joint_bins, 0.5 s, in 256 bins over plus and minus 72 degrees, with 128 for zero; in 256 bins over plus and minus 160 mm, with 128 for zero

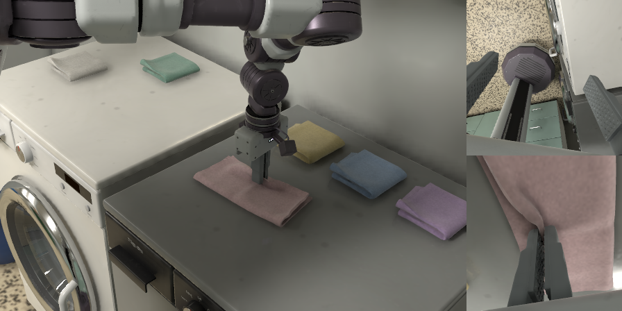R joints 74 74 -110 98 -55 -10 62, 365 -476 12, 0 -1 -100, -77 64 -1, 4. L joints 124 18 -118 85 -76 33 170, 553 137 352, 0 0 -100, 27 -96 0, 104. Torso joints 839. Camera -601 -439 738, 82 1 -57, 3 -100 2

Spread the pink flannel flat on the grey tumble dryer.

125 136 129 157 125 113 145 7 128 128 128 127 128 128 128 255 128
